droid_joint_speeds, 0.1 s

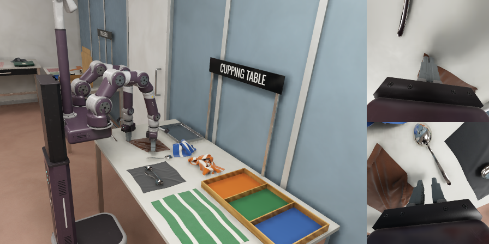R joints -14 37 48 78 0 17 -136, 423 -100 63, 0 0 -100, -51 -86 0, 22. L joints 0 46 43 91 15 0 -86, 369 190 13, 0 0 -100, 94 33 0, 2. Torso joints 805. Base. Camera -324 -1560 885, 52 78 -36, 84 -53 6

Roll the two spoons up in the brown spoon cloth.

[-0.20, 0.07, -0.06, -0.08, -0.05, 0.07, 0.86, 0.76, 0.00, 0.00, 0.00, 0.00, 0.00, 0.00, 0.00, 1.00, 0.000, 0.000, 0.000, 0.00]
